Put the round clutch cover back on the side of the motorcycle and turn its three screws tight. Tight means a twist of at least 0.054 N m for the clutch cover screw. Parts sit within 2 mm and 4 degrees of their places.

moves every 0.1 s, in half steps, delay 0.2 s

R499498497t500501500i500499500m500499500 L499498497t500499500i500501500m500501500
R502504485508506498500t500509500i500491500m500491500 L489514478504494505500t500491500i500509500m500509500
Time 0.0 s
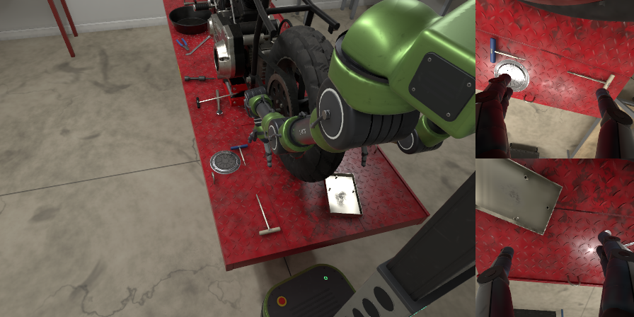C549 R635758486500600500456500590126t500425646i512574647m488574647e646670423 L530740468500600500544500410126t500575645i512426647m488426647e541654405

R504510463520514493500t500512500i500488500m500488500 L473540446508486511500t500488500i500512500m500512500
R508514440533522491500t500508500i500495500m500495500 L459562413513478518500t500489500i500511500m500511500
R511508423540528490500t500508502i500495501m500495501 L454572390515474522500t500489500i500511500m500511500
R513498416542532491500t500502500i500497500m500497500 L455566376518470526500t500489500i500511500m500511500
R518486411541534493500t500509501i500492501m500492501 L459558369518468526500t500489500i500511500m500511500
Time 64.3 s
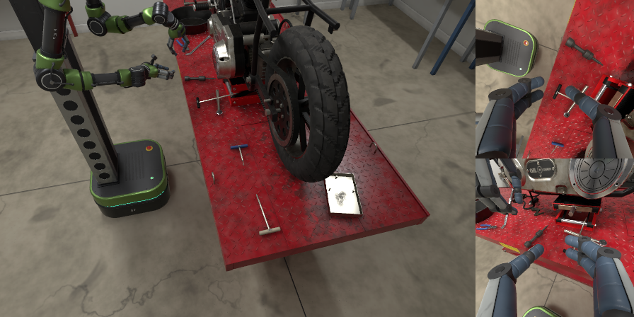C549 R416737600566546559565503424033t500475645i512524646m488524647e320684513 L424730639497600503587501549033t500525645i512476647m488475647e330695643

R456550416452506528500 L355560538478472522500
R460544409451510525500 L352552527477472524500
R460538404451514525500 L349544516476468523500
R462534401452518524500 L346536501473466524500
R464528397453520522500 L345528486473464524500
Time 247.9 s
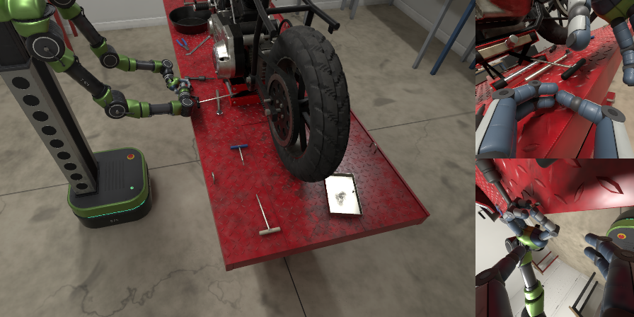C549 R424785615464560572484572432092t500445646i512554647m488554647e366734530 L436790632587507451453546424000t500510629i512496629m488493631e328738636

hold
L498500499
hold
hold
hold
hold
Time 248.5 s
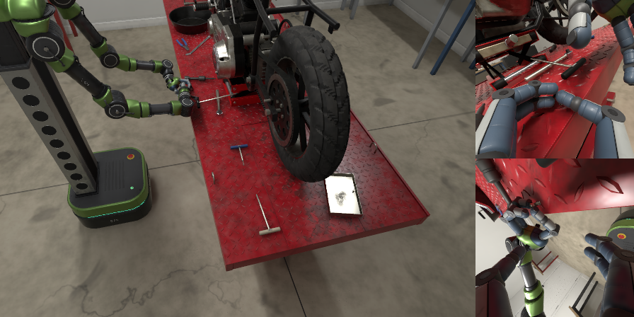C549 R424785615464560572484572432092t500445646i512554647m488554647e366734530 L436790632587507451453546424000t500510629i512496629m488493631e329738636

L499500497501500498500t500499500m500504497
L497500496500500496500t500500501i500500501m500504498
L497500496501500494500
L497500498502500492500i500499501m500503498
L498498499502500492500
L497498501m500503498
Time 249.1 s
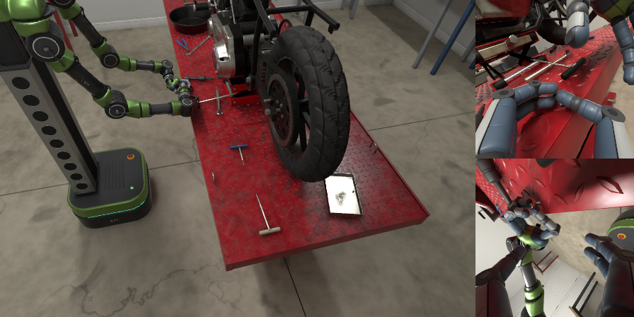C549 R424785615464560572484572432092t500445646i512554647m488554647e366734530 L436790632587506451454547425000t500511629i512496630m488493631e329738636

L498498499500500496500
hold
L498500499501500498500
hold
hold
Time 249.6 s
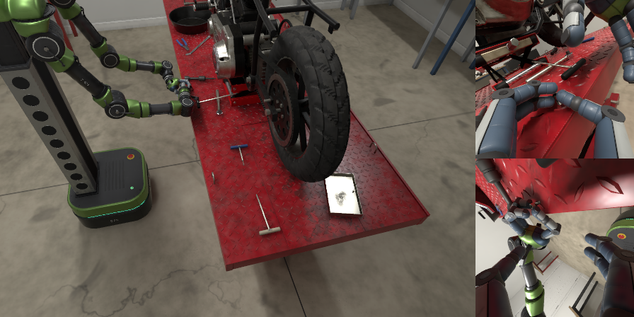C549 R424785615464560572484572432092t500445646i512554647m488554647e366734530 L436790632587503451456549425000t500511630i512495630m488493631e329738636

L498498499t500500499
hold
hold
Lm500502499
hold
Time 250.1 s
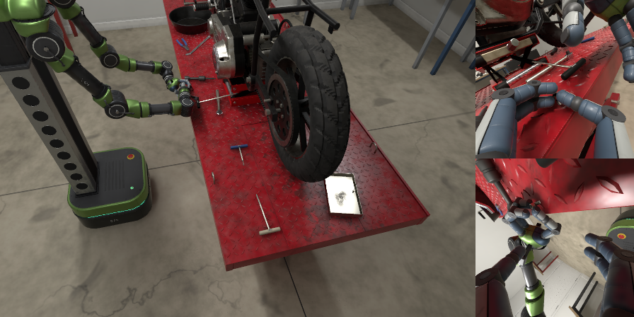C549 R424785615464560572484572432092t500445646i512554647m488554647e366734530 L435790632587503451456549425000t500511629i512495630m488493631e329738636

hold
Lm500501499
Lm500500499
Lt500502500i500498500m500498500
Lt500503500i500497500m500497500
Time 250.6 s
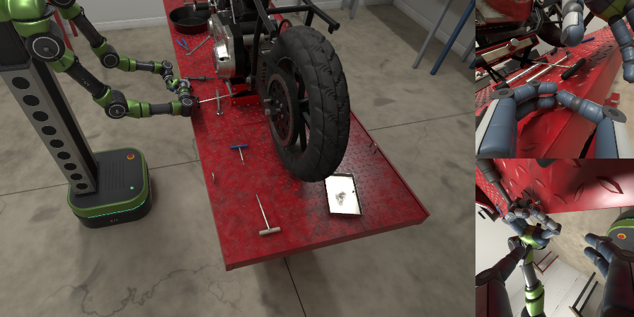C549 R424785615464560572484572432092t500445646i512554647m488554647e366734530 L435790632587503451456549425000t500511629i512495630m488493631e329738636

Lt500505500i500495500m500496500
Lt500506500i500490500m500492500
Lt500503501
hold
hold
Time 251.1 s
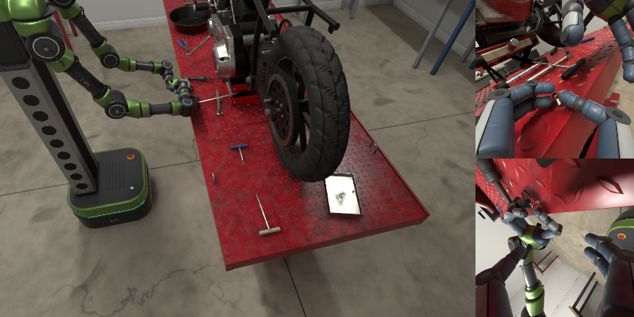C549 R424785615464560572484572432092t500445646i512554647m488554647e366734530 L435790632587503451456549425010t500516629i512490630m488488631e329738636

hold
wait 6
R498498483 L494498499
R497498464 L490496501
R497500448 L484494505
R497500441 L480488507
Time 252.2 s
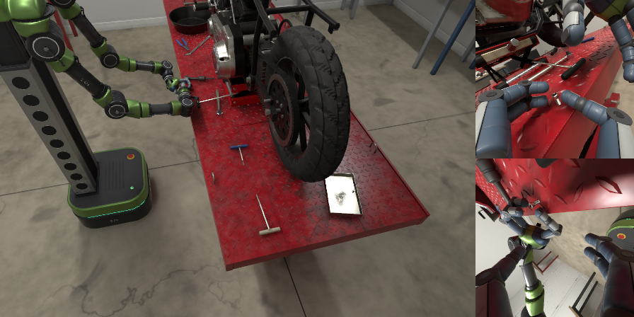C549 R424784613464560572484572432092t500445646i512554647m488554647e366734530 L435790632587503451456549425016t500517630i512484630m488484631e328738636

R497500439 L477480508
R497500439 L480472507
R497500439 L485458506
R497500443 L490448501499498502500
R495504460500496491500 L492452498498492512500
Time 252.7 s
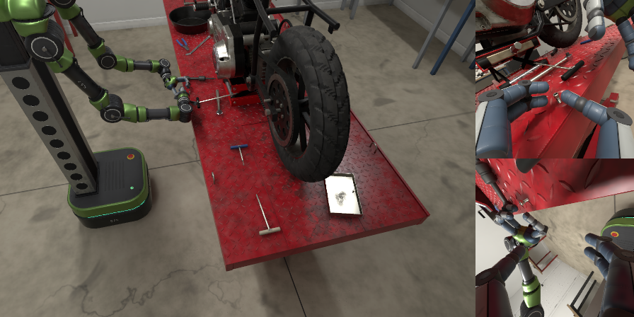C549 R423785603465560572484572432092t500445646i512554647m488554647e363736526 L432788633587503451456549425016t500517630i512484630m488484631e325739635

R491508479500494484500 L496462495495482525500
R489512496500492475500 L497474494492476535500
R489514503500492472500 L498478495492472539500
R489516508500492470500 L499482497491470541500
R489516508500492470500 L500484496490468543500
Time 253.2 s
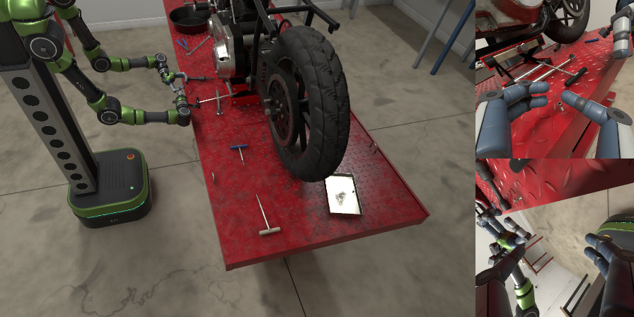C549 R423786598468563571492573432092t500445646i512554647m488554647e360737523 L431780633590514458456542420016t500517630i512484630m488484631e318741630

R489518508500492470500 L500484496490468543500
R489518508500492470500 L500484496490468543500
R489516508500492470500 L500486496490470543500
R488516509502492471500 L502488497490470543500
R488516509502492471500 L503488495492470543500
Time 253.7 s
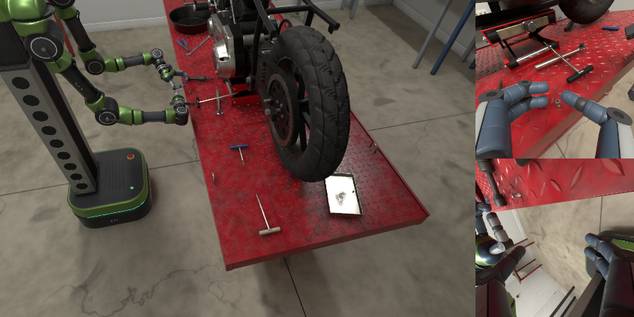C549 R421790599477568570510573432092t500445646i512554647m488554647e358738523 L431778633589537475464525410016t500517630i512484630m488484631e311742626

R489518508502492471500 L503490495492468543500
R489518508500492470500 L503490495492468543500
R489518508500492470500 L503490495492468543500
R489518508500492470500 L503490495489470544500
R489518508500492470500 L503492495489470544500
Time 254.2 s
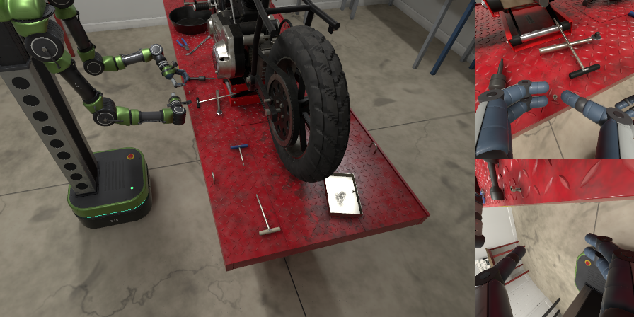C549 R419793601486571570527570434092t500445646i512554647m488554647e355739523 L432777633579560489478511403016t500517630i512484630m488484631e311742625

R487516507500492470500 L503494495489470544500
R487516507500490470500 L502496497492468543500
R487516507500490470500 L504494497492468543500
R489516508500492470500 L504496497492468543500
R489518508500492470500 L505498498492470543500
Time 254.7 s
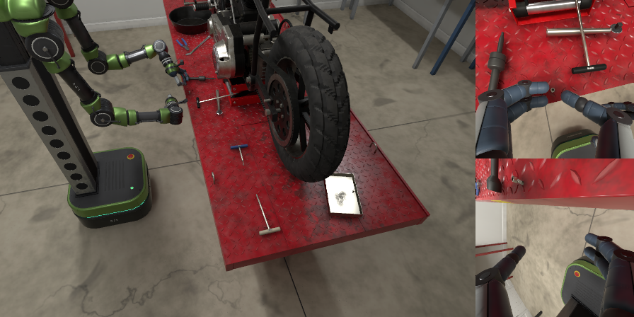C549 R417797602497572569546563437092t500445646i512554647m488554647e351740523 L432777632557582499499500400016t500517630i512484630m488484631e318741626

R488518509501492473500 L505500498492470543500
R492512518502494480500 L506500497492470543500
R494506531 L506500497491470545500
R497502542 L506502497491468545500
R500498546 L505502498491468545500
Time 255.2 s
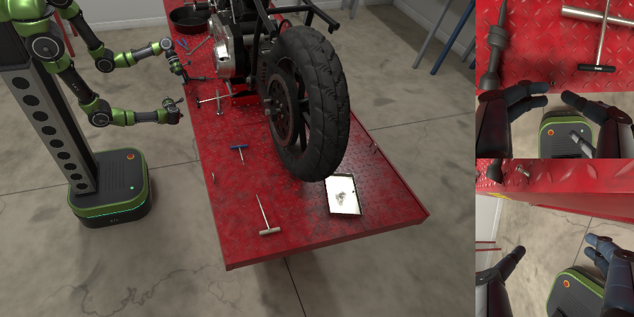C549 R416800604505571570557555439092t500445646i512554647m488554647e349740523 L433777632534594503517497402016t500517630i512484630m488484631e327739628

R500498548 L505504498492470543500
R499498547 L506502501491472541500
R499498547 L503502499494478531500
R499498547
R501498547
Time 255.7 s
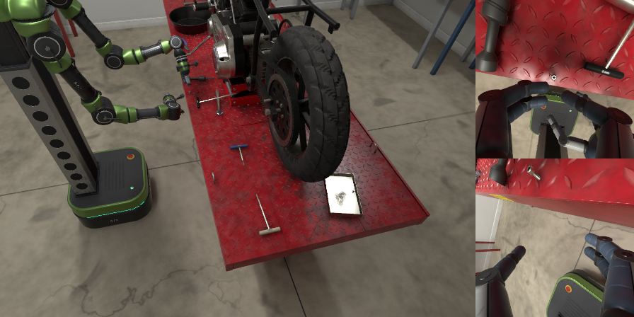C549 R416800613505571570558555440092t500445646i512554647m488554647e351739526 L434778632505600501537499407016t500517630i512484630m488484631e339735630

R501498544
R502498533
L500498500
hold
hold
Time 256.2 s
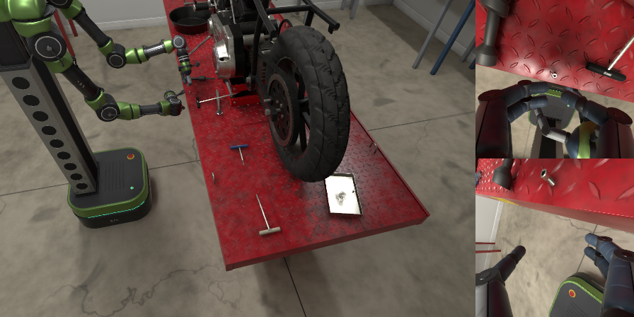C549 R416800621505571570558555440092t500445646i512554647m488554647e355738530 L434778632500600500541500409016t500517630i512484630m488484631e343734630

hold
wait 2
Lt500491505i500508502m500508502
hold
Lt500492505i500508502m500508502
Lt500501507i500506503m500509502
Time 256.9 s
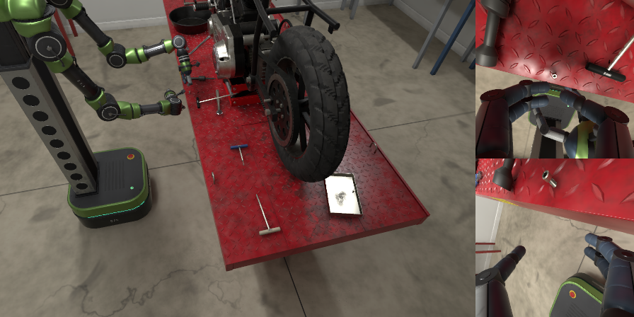C549 R416800622506571570558555440092t500445646i512554647m488554647e355738530 L434778632500600500541500409009t500513633i512487632m488487632e343733630

Lt500505507i500503503m500509501
Lt500508507i500500504m500509501
Lt500507506i500498505m500506502
Li500497505m500503503
Li500496505m500499504
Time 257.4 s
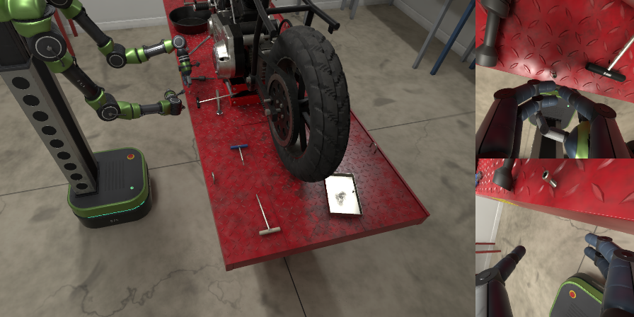C549 R416800622506571570558555440092t500445646i512554647m488554647e355738530 L434778632500600500541500409002t500515643i512493636m488499635e343733630

Lt500501500i500495505m500497505
Li500494505m500496505
Li500494505m500496505
Li500496503m500495505
Li500498501
